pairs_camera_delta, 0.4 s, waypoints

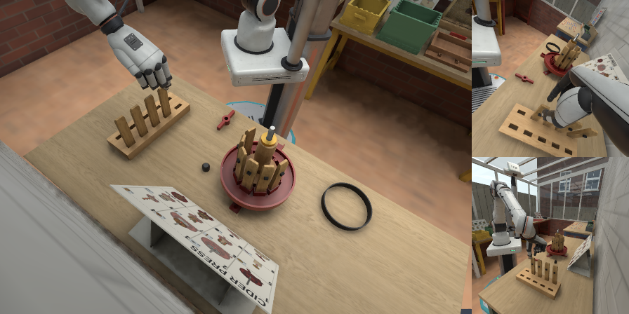R -253 -250 828, 2 42 91, 80 53 -26, 11, tips 21 43 176, 22 90 178, 9 62 105, -14 57 93, -30 56 84. Base. Camera 783, 8 -54 -84

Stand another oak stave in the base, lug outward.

position x=-3 y=+11 z=+15 rotation rx=+0.0 ry=-0.1 rz=+0.0 grip=-1 thumb thumb_x=+0 thumb_y=+0 thumb_z=+0 index index_x=+0 index_y=+0 index_z=+0 middle middle_x=+0 middle_y=+0 middle_z=+0 ring ring_x=+0 ring_y=+0 ring_z=+0 little little_x=+0 little_y=+0 little_z=+0 | base forward=+0 left=+0 turn_left=+0.0
